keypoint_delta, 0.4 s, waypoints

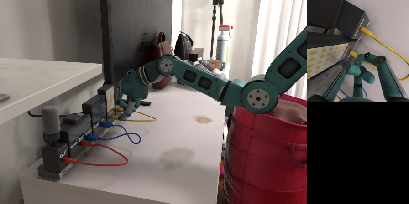R -107 351 861, -41 90 12, 87 43 -24, 14, tips 0 28 103, 7 4 149, -8 4 149. Base. Camera 405, 0 33 94, 100 0 0

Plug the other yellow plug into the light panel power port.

R499501502503501498479491505t500500500i491495494m507495496 B500500500
